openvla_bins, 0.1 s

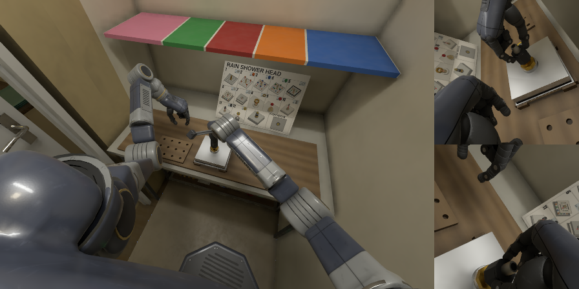R -14 -16 722, 0 58 81, -21 -80 57, 16, tips 15 26 125, 14 70 126, 7 45 70, -10 41 62, -22 40 56. L -161 -98 745, 0 61 79, -100 -7 5, 20, tips 15 -22 124, 15 -72 125, 6 -43 74, -10 -40 66, -21 -39 60. Camera 689, 0 -61 -80

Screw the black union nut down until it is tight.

128 128 128 128 128 128 57 128 127 128 129 129 128 128 128 128 128 128 128 128 128 128 128 128 128 128 128 128 52 128 128 128 128 128 128 128 128 128 128 128 128 128 128 128
